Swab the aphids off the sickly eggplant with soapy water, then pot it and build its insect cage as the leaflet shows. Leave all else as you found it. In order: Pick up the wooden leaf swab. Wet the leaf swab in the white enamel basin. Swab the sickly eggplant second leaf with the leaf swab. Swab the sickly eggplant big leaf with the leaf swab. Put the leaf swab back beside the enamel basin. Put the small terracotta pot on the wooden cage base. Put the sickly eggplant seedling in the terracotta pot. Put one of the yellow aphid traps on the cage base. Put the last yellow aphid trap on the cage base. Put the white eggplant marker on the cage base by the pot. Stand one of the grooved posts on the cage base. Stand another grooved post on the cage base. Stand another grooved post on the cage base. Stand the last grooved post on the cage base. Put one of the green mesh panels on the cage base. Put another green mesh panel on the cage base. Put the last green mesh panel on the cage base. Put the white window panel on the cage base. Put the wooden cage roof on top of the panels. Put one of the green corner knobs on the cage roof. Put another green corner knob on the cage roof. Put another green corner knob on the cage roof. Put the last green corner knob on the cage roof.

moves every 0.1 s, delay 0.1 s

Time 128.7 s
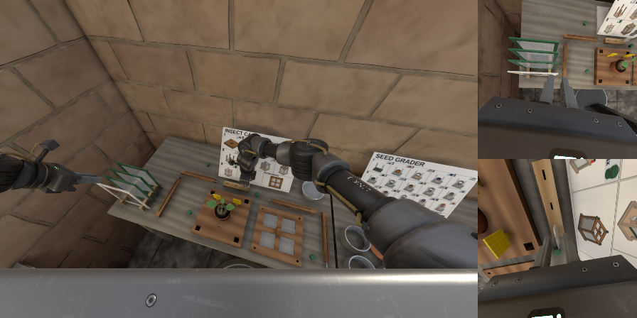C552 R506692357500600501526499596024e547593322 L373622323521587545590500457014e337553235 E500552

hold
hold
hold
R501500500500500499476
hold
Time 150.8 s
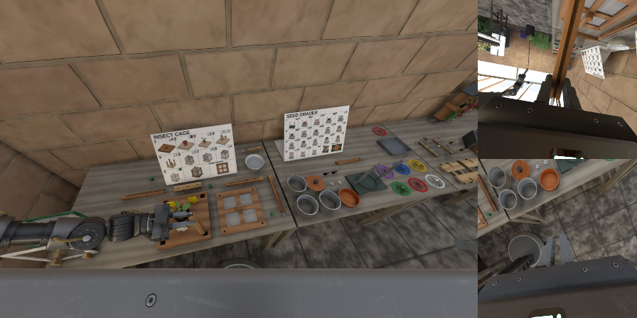C552 R647622273500594534600500500011e643532192 L458650298594526520479500598021e349586270 E500552

hold
L500501499
hold
hold
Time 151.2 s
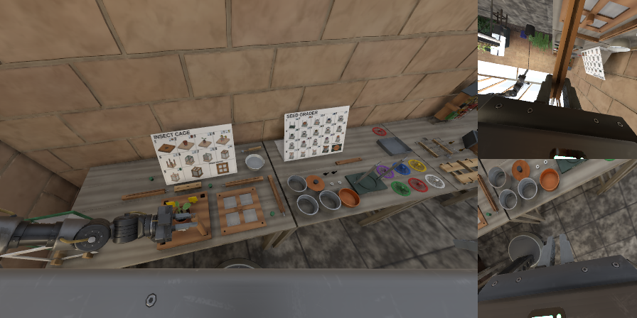C552 R647622273500594534600500500011e643532192 L458651298594526520479500598021e350587270 E500552

hold
L500500500500500499500
L500502501
L500504501500501499500
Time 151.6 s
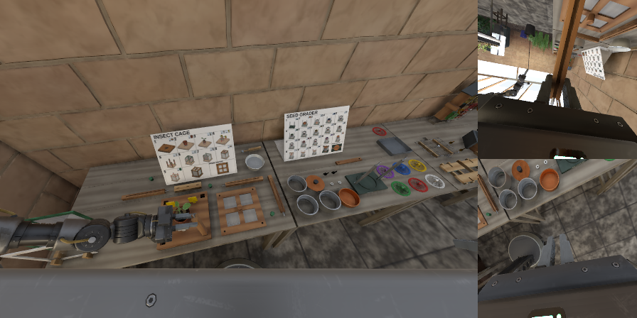C552 R647622273500594534600500500011e643532192 L458652298595525520479500598021e350588270 E500552

L500504501
L500503501
L500502500
L500503500
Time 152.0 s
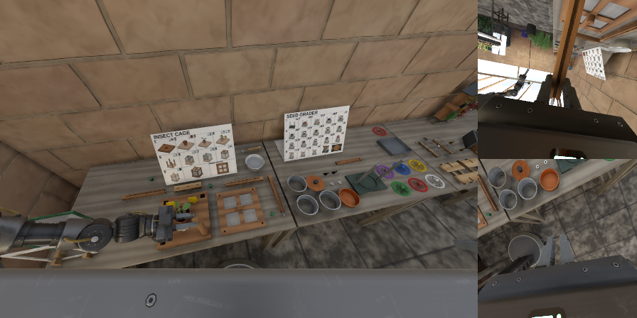C552 R647622273500594534600500500011e643532192 L458653298595525519480500598021e350588271 E500552

L500504500
L500505500
L500500500
hold
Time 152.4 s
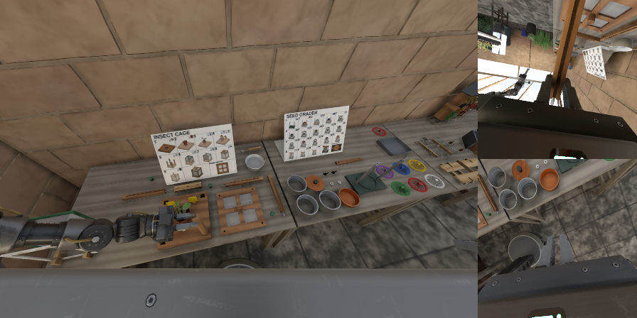C552 R647623273500594534600500500011e643532192 L458653298595525519480500598021e350589271 E500552

hold
hold
hold
hold
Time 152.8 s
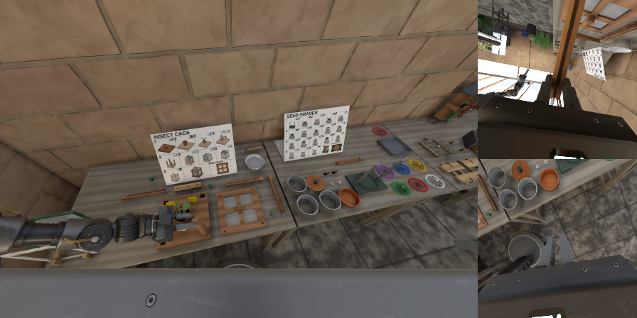C552 R647622273500594534600500500011e643533192 L458653298595525519480500598021e350588271 E500552

L500498500
L500496501
L500496501
L500498500500499499500
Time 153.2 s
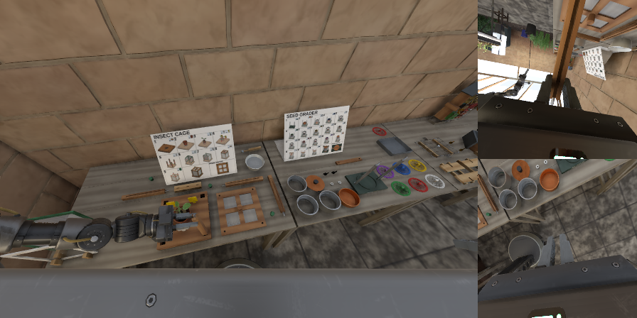C552 R647622273500594534600500500011e643532192 L459652298595525519480500598021e350588271 E500552

hold
hold
L499501500
L499502501
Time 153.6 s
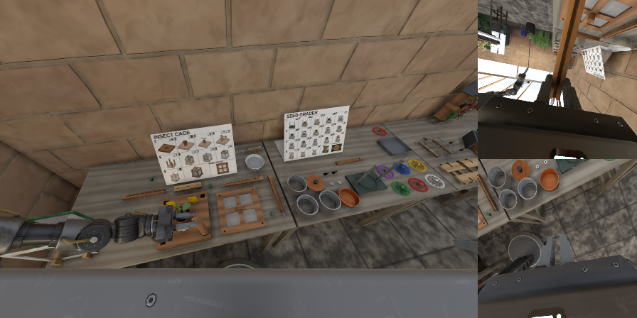C552 R647622273500594534600500500011e643532192 L458652298595524520479500598021e350588270 E500552

L500503501
L500503500
L500502500
L501502500
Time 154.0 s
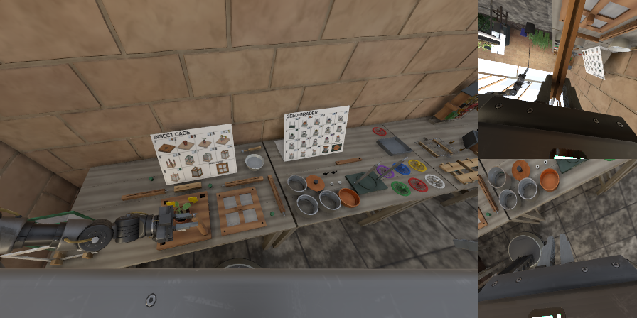C552 R647622273500594534600500500011e643532192 L458653298595524520479500598021e350589271 E500552

L501504500
L501505500
L500500500
hold
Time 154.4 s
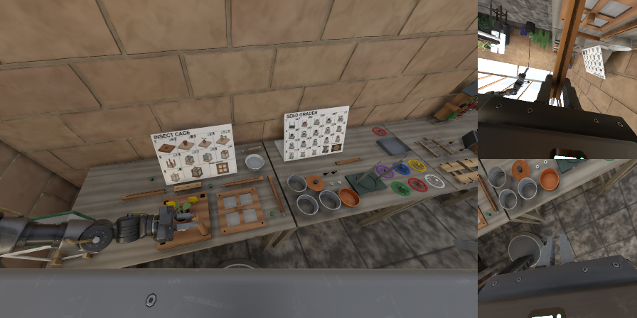C552 R647623273500594534600500500011e643533193 L459653298595524520479500598021e350589271 E500552

hold
hold
hold
hold
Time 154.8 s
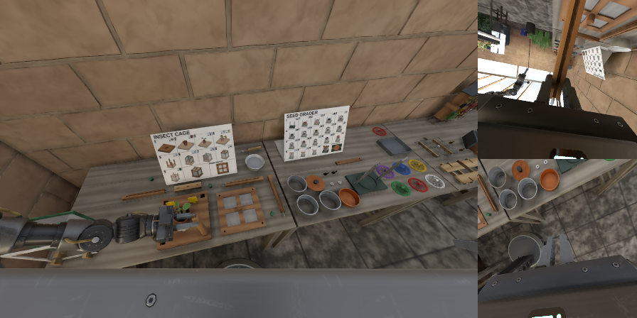C552 R647622273500594534600500500011e643532192 L459653298595524520479500598021e350589271 E500552

hold
L500499500
L500498500
L500497499
L500498499500500499500
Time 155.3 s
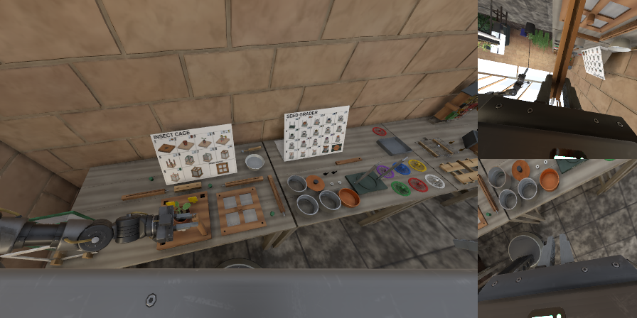C552 R647622273500594534600500500011e643532192 L459652298595524520479500598021e350589270 E500552

L500500499
L501502500
L501502501
L500502501
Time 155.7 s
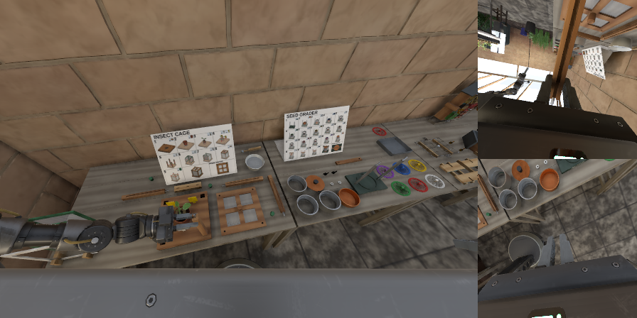C552 R647622273500594534600500500011e643532192 L459653298595524520479500598021e350589271 E500552

L499502500
L499503499
L499503499
L499503500
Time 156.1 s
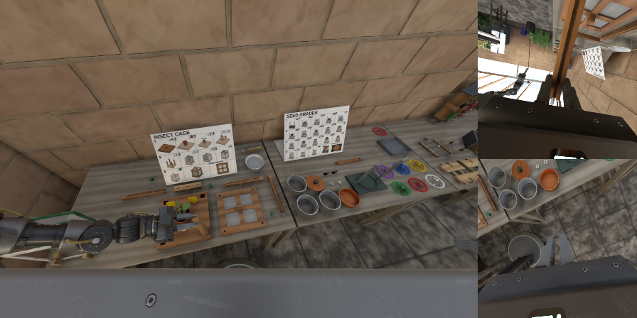C552 R647622273500594534600500500011e643532192 L459654298595524520479500598021e351590271 E500552

L500504500
L500505500
L500505500
L500505499
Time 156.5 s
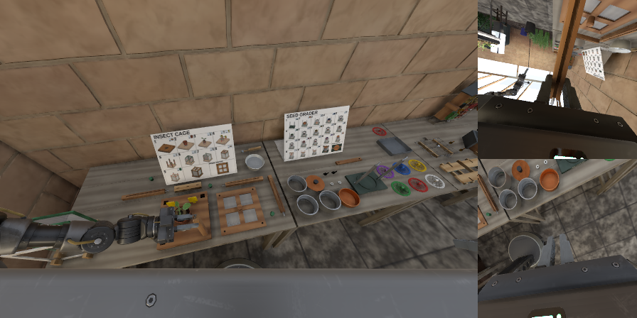C552 R647622273500594534600500500011e643532192 L459655298595524520479500598021e351591271 E500552

L501505499
L501505499
L500505500
L500505500
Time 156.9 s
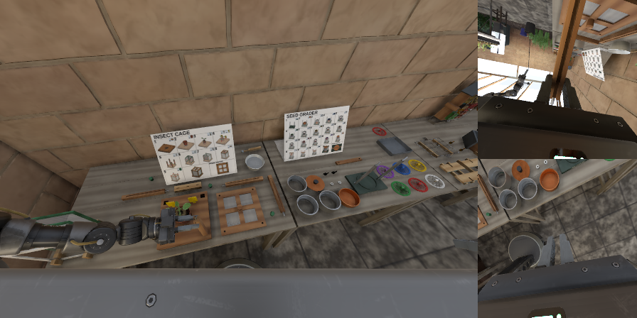C552 R647622273500594534600500500011e643532192 L459657298595524520479500598021e352592271 E500552

L500505499
L500505499
hold
hold
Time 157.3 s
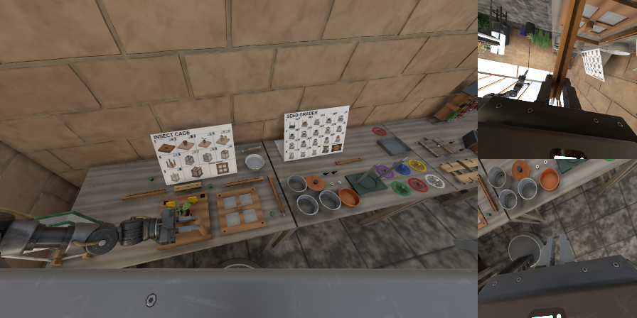C552 R647622273500594534600500500011e643532192 L459659298595523520479500598021e353593271 E500552

L500500500
hold
hold
hold
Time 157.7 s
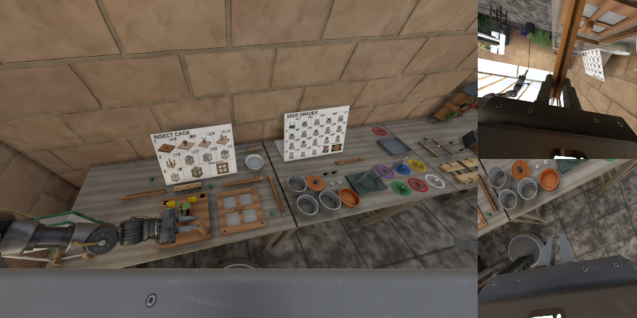C552 R647622273500594534600500500011e643532192 L459659298595523520479500598021e352593271 E500552

hold
hold
L500500500500500500527
hold
hold
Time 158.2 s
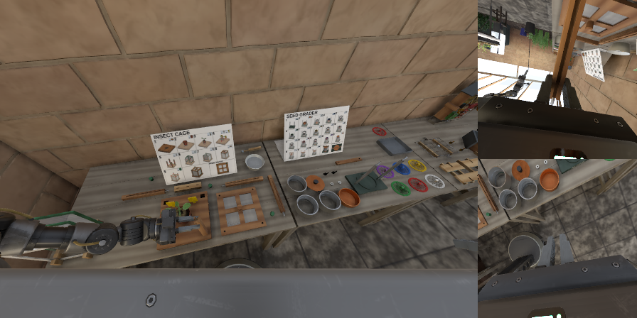C552 R647622273500594534600500500011e643532192 L459659298595523520479500598021e353593271 E500552

hold
hold
hold
L496497499
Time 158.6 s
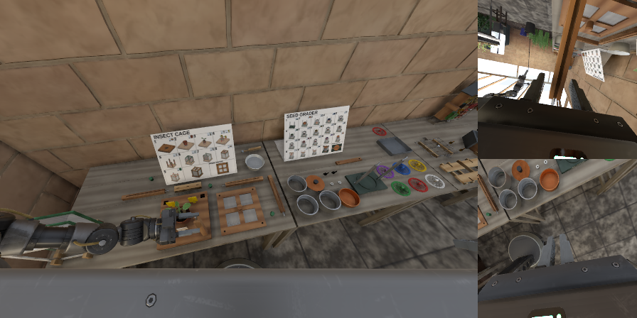C552 R647622273500594534600500500011e643532192 L459659298595523520479500598048e353593271 E500552

L489491497
L481484496
L476479495
L478477501497500500500
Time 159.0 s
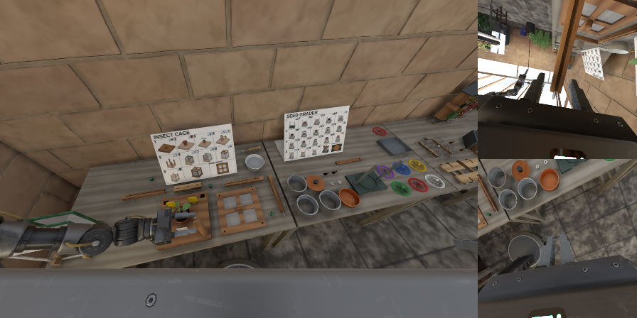C552 R647622273500594534600500500011e643532192 L453654296595523520479500598048e348586266 E500552

L488476514491498499500
L499480525484496499500
L506489528477494499500
L510496526473493499500
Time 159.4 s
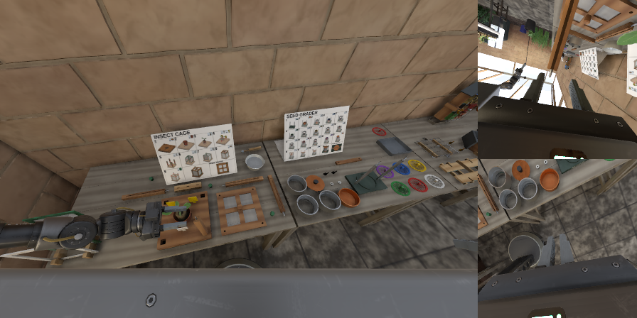C552 R647622273500594534600500500011e643533193 L450646303594526520475516596048e346580267 E500552

L511500524472492499500
L512502522471491500500
L512503522471490500500e510502521
L512504522472490500500e510502521
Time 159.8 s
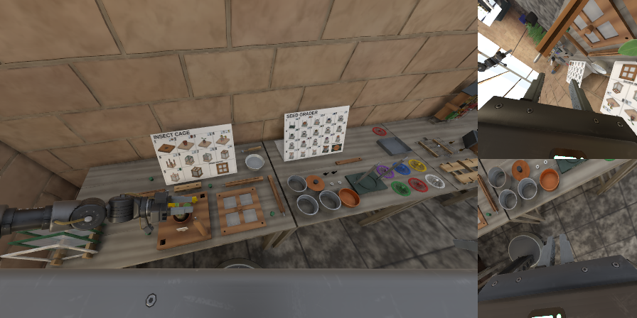C552 R647622273500594534600500500011e643533192 L455646314592534519464556575048e349581274 E500552

L513504523473489499500e511503521
L513505523473489500500
L512505523473489500500
L511505522473488500500
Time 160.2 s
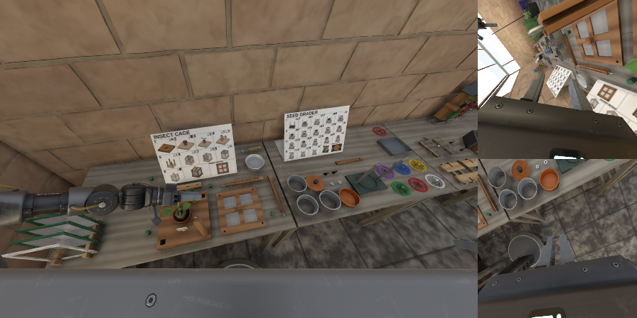C552 R647622273500594534600500500011e643532192 L460648323590541518456579542048e353582282 E500552

L510507521473487500500
L511506521473487500500
L512507523473486500500
L513508523474486500500
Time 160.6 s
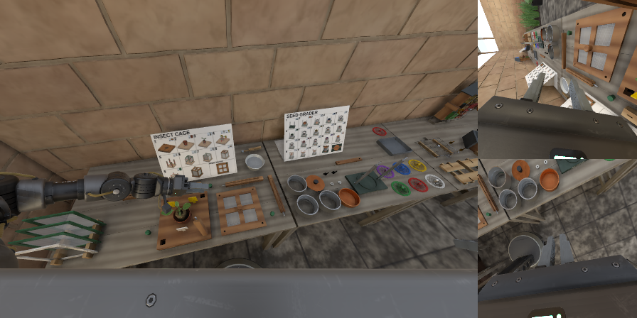C552 R647622273500594534600500500011e643532192 L464650331587547518452588506048e359584290 E500552

L513510522474486500500
L512511522474485500500
L511511521474484500500
L511511520475484500500e518504517
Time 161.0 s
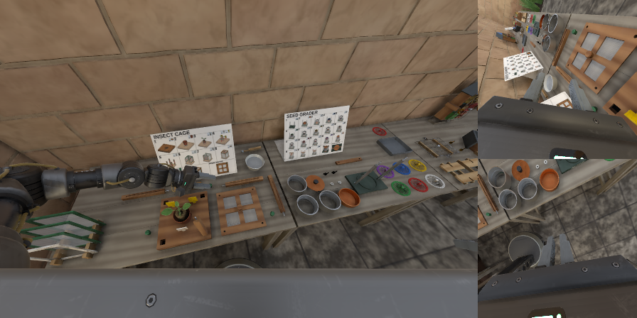C552 R647622273500594534600500500011e643532192 L469654340583553517456582464048e366587297 E500552

L511512519476484500500e520504517
L511513519476483501500
L510514519476483501500
L510516518476482500500
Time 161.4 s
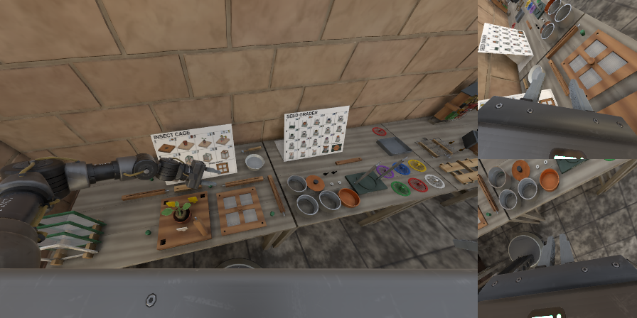C552 R647623273500594534600500500011e643533192 L474661349579560516470559425048e375590304 E500552

L508518517477482500500
L507520515477481501500
L506520513477481501500
L506522511477481501500
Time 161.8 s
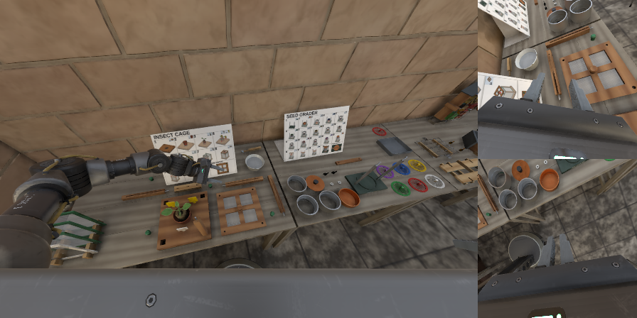C552 R647623273500594534600500500011e643533192 L477667355575564516490534407048e383595307 E500552

L507523512478481501500
L510528514480482501500
L514534517486486501500
L516537516491491501500
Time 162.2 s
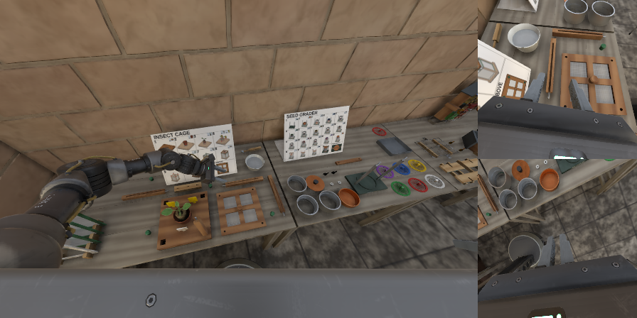C552 R647623273500594534600500500011e643533192 L481678360570570514515505401048e396601310 E500552

L514533511
L511525507
L507517504
L504510502
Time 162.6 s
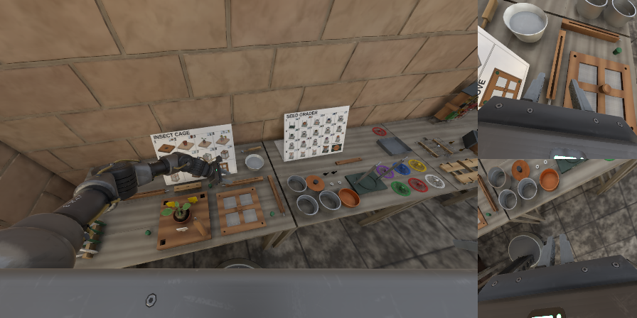C552 R647623273500594534600500500011e642533192 L486691365569571514520500402048e408607312 E500552

L501504501
hold
hold
L504507502
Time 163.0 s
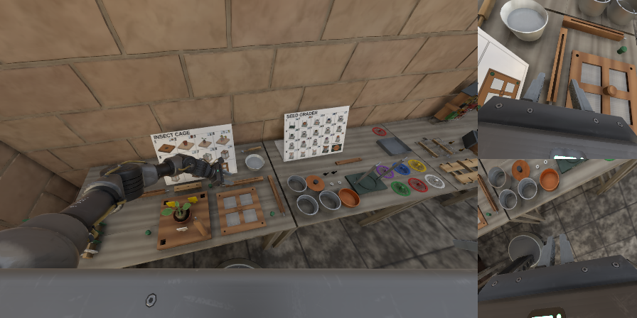C552 R647623273500594534600500500011e643533192 L487692365569571514520500402048e409607312 E500552

L508515503
L512523502
L513525502
L513523501
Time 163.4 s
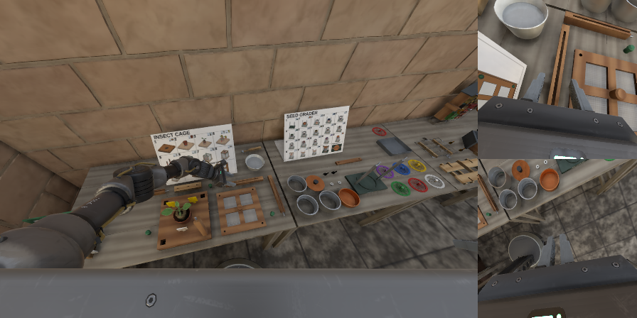C552 R647623273500594534600500500011e643533192 L491700366569571514520500402048e421611311 E500552

L511520502
L507514502
L505509500e516504498
L502504500e505502499
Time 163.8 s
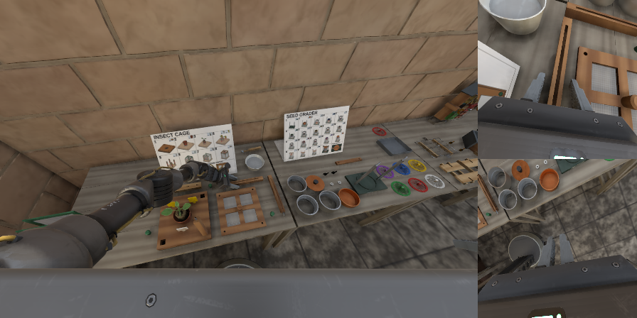C552 R647623273500594534600500500011e642533192 L494706367569571514520500402048e433613310 E500552

hold
L499500501
hold
hold
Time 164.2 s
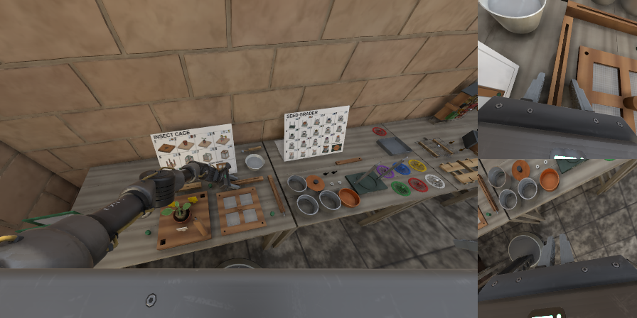C552 R647622273500594534600500500011e643532192 L495707367569571514520500402048e434613310 E500552

L500500500500500500460
L500500500
hold
hold
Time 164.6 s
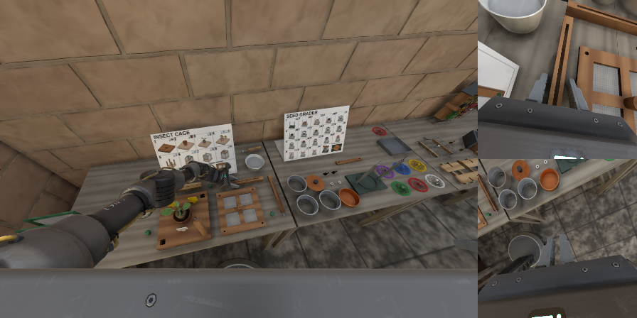C552 R647622273500594534600500500011e643532192 L495707367569571514520500402022e434613310 E500552

hold
hold
L500495499
L500486499
L498474500
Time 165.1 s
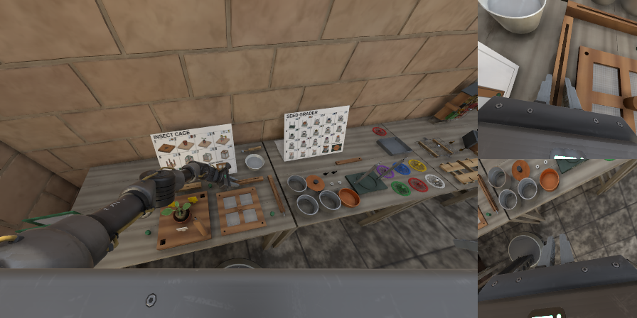C552 R647622273500594534600500500011e642532192 L495705366569571514520500402021e429612311 E500552

L495465498
L492456496
L488449493e449477504
L485444490499500499500e449473503
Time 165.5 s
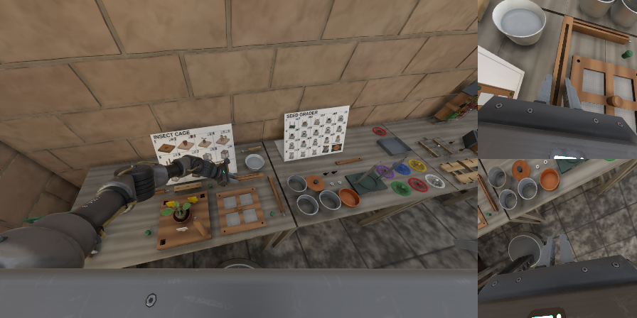C552 R647622273500594534600500500011e643532192 L493690365569571515521500402021e410606313 E500552

L483444486497499500500e453472501
L483447482492497501500e462472501
L484449481484494503500
L483450481478491505500
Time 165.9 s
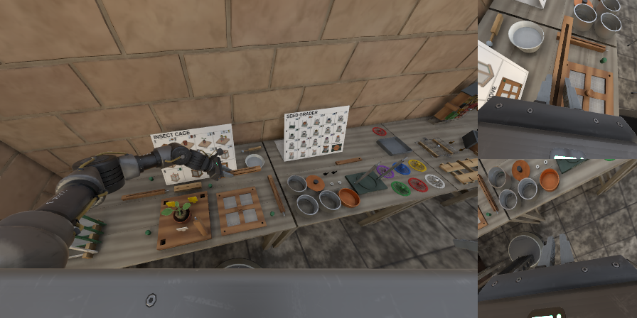C552 R647623273500594534600500500011e643533192 L486668359567573512524494403021e393594314 E500552

L481452479475489507500
L478450476474487508500
L475448474474487509500
L471450472474487510500
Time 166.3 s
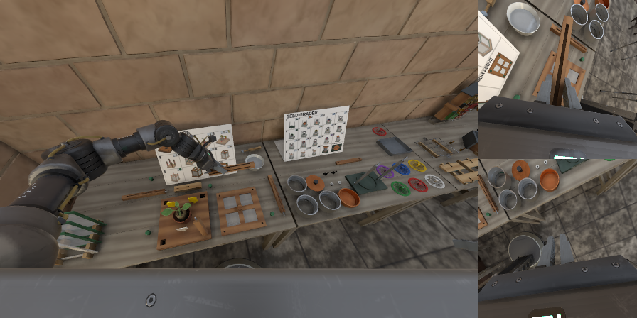C552 R647623273500594534600500500011e643533192 L477648351559581497542467416021e387581316 E500552

L468455470474486511500e488465504
L465463468475485512500e484459501
L463469466475486512500e482455498
L460475462476486513500e479454492
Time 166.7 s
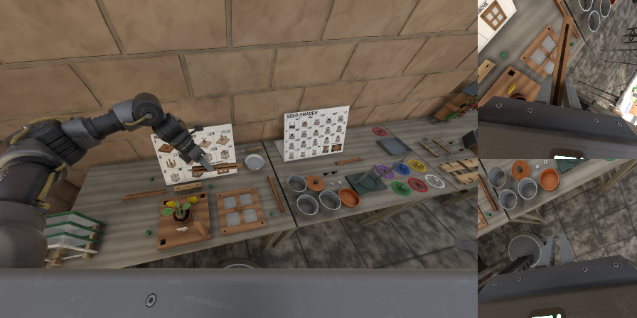C552 R647623273500594534600500500011e643533192 L464631338548585480563450441021e380565316 E500552

L457482457476485515500e479458490
L454489453477485516500e477465486
L454496452478486516500e480473484
L455503454479486517500e484482485
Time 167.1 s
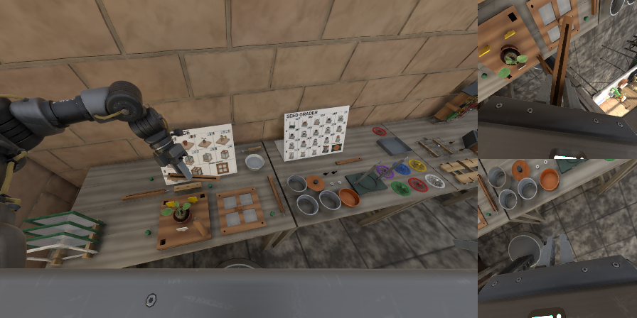C552 R647622273500594534600500500011e643532192 L446624321537585462583452472021e371550310 E500552

L455510457479486518500e487487488
L456517458479486519500e491493491
L457520460480486520500e493497494
L460528464482487520500e497508498
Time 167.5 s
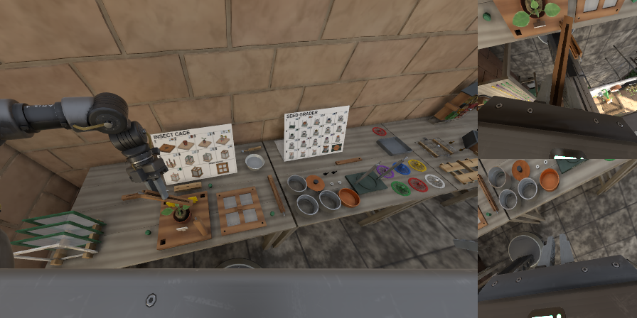C552 R647622273500594534600500500011e643533192 L426630301523578442597475504021e366547306 E500552

L465535470484488519500
L470544474487491516500
L476547478492495511500
L483545484497498506500
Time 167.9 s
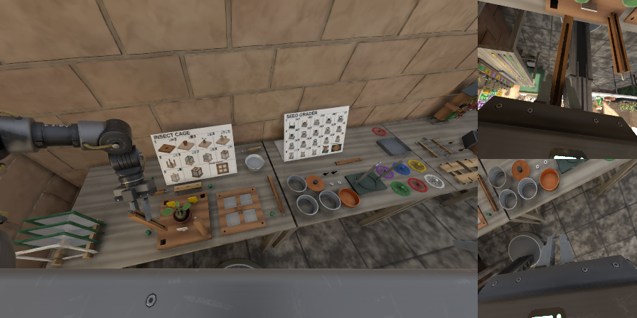C552 R647623273500594534600500500011e643533192 L414645291516571432598497519021e367558306 E500552

L491539490
L496528495
L499518498
L500509500
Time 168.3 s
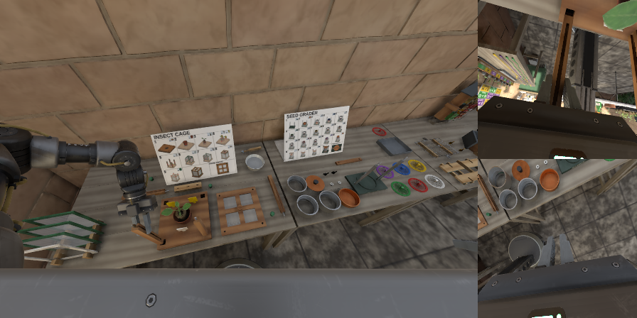C552 R647623273500594534600500500011e643533192 L411659287514571431598500520021e368566307 E500552

L500504501
hold
hold
hold
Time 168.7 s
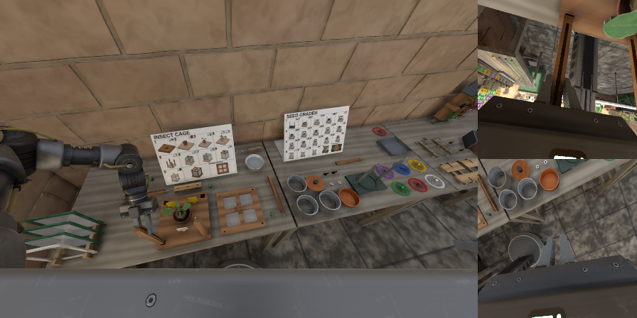C552 R647623273500594534600500500011e643533192 L411661287514571431598500520021e368567307 E500552

hold
L500501500
L501502501
L501503501499499499500
L501503501
hold
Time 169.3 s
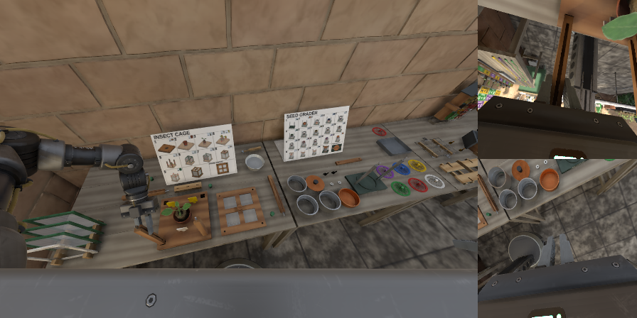C552 R647623273500594534600500500011e643533192 L411662287515570430598500521021e369568307 E500552

L500502500
L500502500
L500502500
L500502501
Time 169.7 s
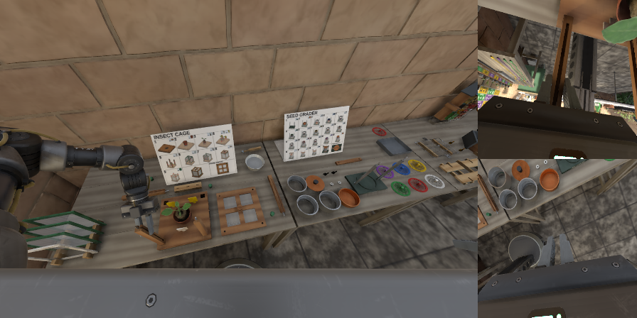C552 R647623273500594534600500500011e643533192 L411663287515570430598500521021e369569307 E500552

L500503501
L500504500
L500505500501500500500
L500506500
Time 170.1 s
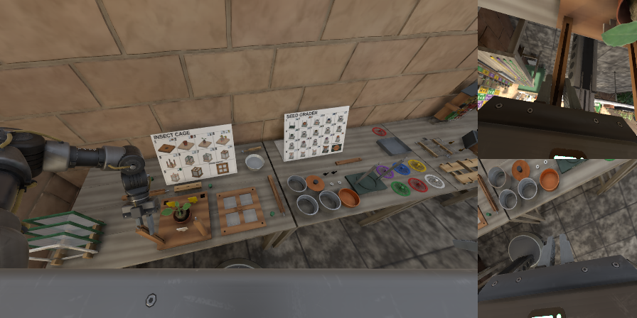C552 R647623273500594534600500500011e643533192 L411664287515570430598500521021e370570307 E500552

L500506500
L500505500
L500505501
L500505501
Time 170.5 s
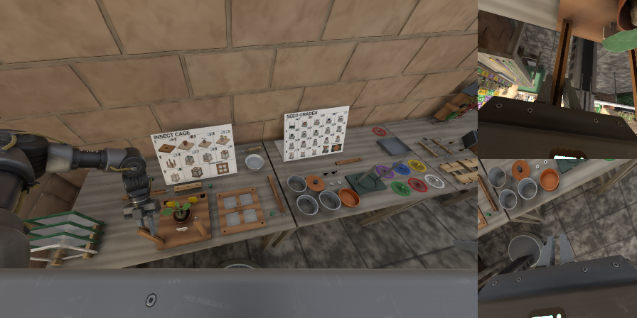C552 R647623273500594534600500500011e643533192 L411666287515570430598500521021e370571308 E500552

L500505501
L500505501
hold
L500502501
